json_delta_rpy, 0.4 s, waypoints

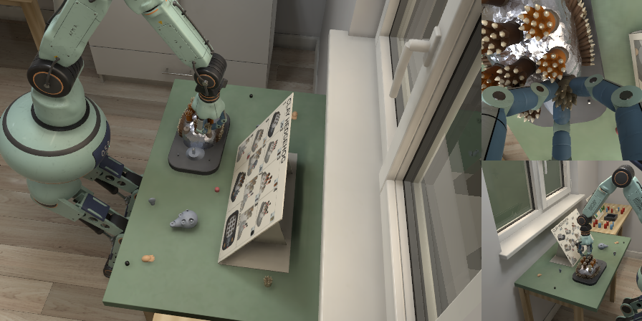R 371 40 106, -9 12 -99, 65 -75 -15, 13, tips 0 -12 144, 15 8 145, -12 7 145. Base. Camera 583 -963 1210, -7 62 -78, 99 13 2

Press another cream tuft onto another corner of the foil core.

{"arm": {"position": {"x": 0.1, "y": 0.3, "z": -7.4}, "rotation": {"roll": 0.8, "pitch": 0.3, "yaw": 0.0}, "grip": 0.00, "thumb": {"thumb_x": 0.0, "thumb_y": 10.9, "thumb_z": -5.9}, "index": {"index_x": -21.1, "index_y": -10.1, "index_z": -13.0}, "middle": {"middle_x": 18.0, "middle_y": -4.1, "middle_z": -9.0}}}
